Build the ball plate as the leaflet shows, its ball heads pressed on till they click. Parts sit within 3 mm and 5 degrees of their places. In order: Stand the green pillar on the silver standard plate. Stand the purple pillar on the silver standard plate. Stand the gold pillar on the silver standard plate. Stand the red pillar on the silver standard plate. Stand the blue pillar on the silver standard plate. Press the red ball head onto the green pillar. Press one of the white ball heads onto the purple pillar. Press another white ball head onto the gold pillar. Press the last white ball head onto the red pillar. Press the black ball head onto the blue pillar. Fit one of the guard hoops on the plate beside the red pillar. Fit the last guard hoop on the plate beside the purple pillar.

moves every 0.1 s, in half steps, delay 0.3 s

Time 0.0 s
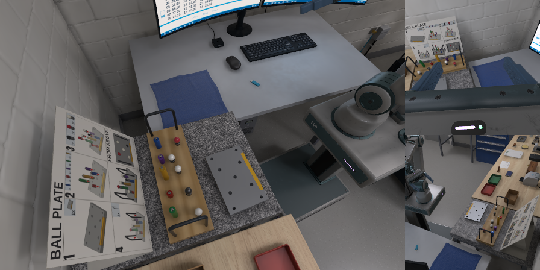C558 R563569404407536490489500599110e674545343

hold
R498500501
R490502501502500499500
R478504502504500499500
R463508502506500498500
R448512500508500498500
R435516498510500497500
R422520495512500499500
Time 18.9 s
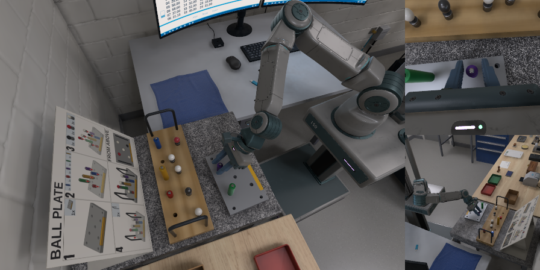C558 R512667326443579479466500594036e573593417

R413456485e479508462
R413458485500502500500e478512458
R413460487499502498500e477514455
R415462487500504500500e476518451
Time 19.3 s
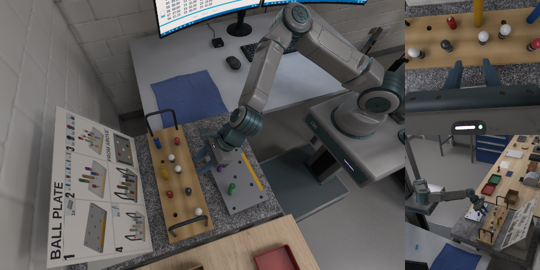C558 R494658323443580481468500595036e569594410

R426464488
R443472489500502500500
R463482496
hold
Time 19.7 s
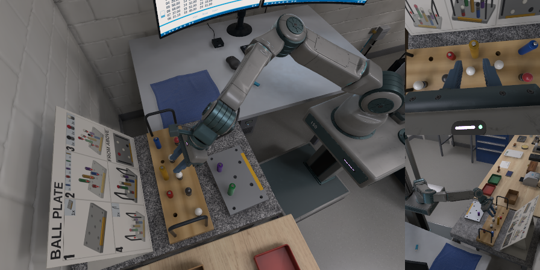C558 R476650320443580482469500595036e564597400

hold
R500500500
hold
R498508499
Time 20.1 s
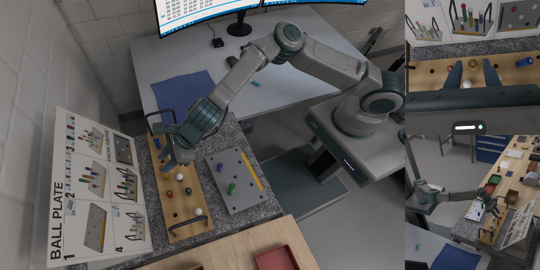C558 R471648320444581482470500595036e563598396

R495524497
R491538496
R489546497
R489544499
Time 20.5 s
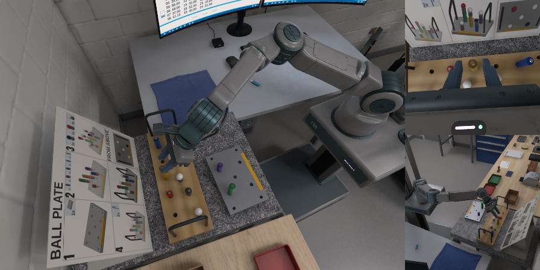C558 R471650320443580482470500595036e562599396

R493536498
R495524497
R498510499
hold
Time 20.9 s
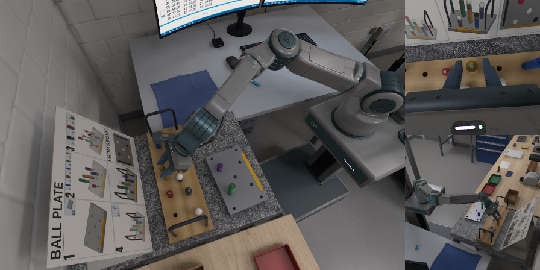C558 R469659319443580482470500595036e561604395

hold
R500500500500500500464
R500500500
hold
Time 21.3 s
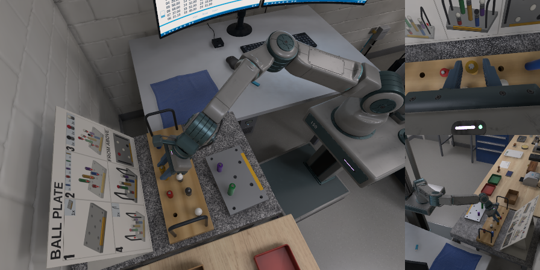C558 R468660319443580482470500595036e560604394

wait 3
R500488500
R500476500
R500462500
R504452499
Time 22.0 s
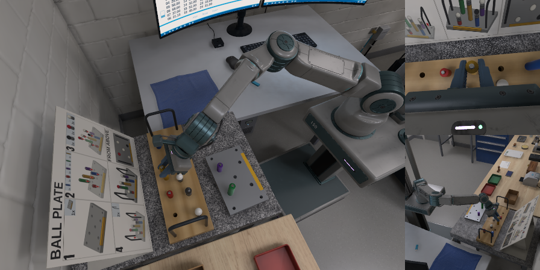C558 R468660319444581482470500595019e560604394

R516440500e510474507
R535434500
R567456502500496500500
R594486501500492500500
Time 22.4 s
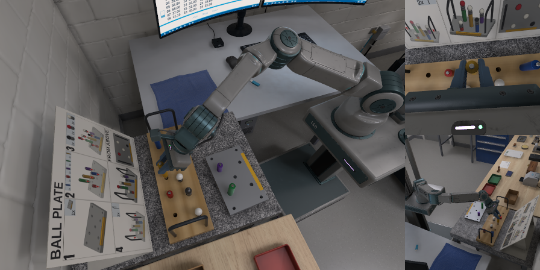C558 R469650319443580482470500595019e562599394

R608510499500492500500
R612516498500492500500e532470547
R612518498502492499500e531476543
R610518500501492498500
